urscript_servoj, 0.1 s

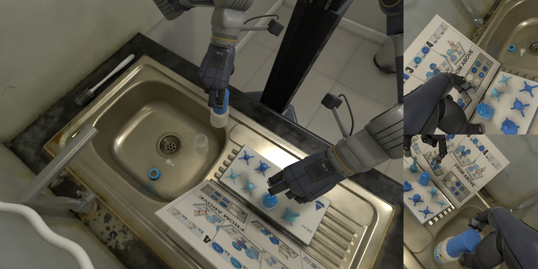R joints 20 68 -66 106 44 -94 47, 475 -3 336, -1 0 -100, 93 37 -1, 35, tips 15 21 124, 24 72 126, 6 70 125, -10 42 56, -22 42 51. L joints 52 56 -52 95 56 -87 -6, 541 259 307, 0 0 -100, -90 43 0, 56, tips 15 -11 125, 24 -82 126, 6 -82 125, -10 -40 66, -22 -39 59. Torso joints 637. Base. Camera 748 197 835, -28 -30 -91, -66 75 -4
servoj([0.3450, 1.1932, -1.1435, 1.8446, 0.7705, -1.6425, 0.8187]) # right
rq_move(163) # right
set_thumb([0.015, 0.021, 0.124]) # right
set_index([0.024, 0.072, 0.126]) # right
set_middle([0.006, 0.070, 0.125]) # right
set_ring([-0.010, 0.042, 0.056]) # right
set_little([-0.022, 0.042, 0.051]) # right
servoj([0.9122, 0.9730, -0.9004, 1.6509, 0.9724, -1.5128, -0.1070]) # left
rq_move(105) # left
set_thumb([0.015, -0.011, 0.125]) # left
set_index([0.024, -0.082, 0.126]) # left
set_middle([0.006, -0.082, 0.125]) # left
set_ring([-0.010, -0.040, 0.066]) # left
set_little([-0.022, -0.039, 0.059]) # left
set_torso([0.637])
set_base([0.000, 0.000, 0.0000])

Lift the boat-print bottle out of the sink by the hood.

servoj([0.2617, 1.1939, -1.1559, 1.8313, 0.7351, -1.6600, 0.8836]) # right
rq_move(203) # right
set_thumb([0.016, 0.034, 0.121]) # right
set_index([0.023, 0.065, 0.124]) # right
set_middle([0.006, 0.063, 0.123]) # right
set_ring([-0.011, 0.042, 0.056]) # right
set_little([-0.021, 0.041, 0.051]) # right
servoj([0.9120, 0.9739, -0.8998, 1.6508, 0.9732, -1.5133, -0.1067]) # left
rq_move(106) # left
set_middle([0.006, -0.083, 0.125]) # left
set_little([-0.021, -0.039, 0.059]) # left
set_base([0.000, 0.000, -0.0001])
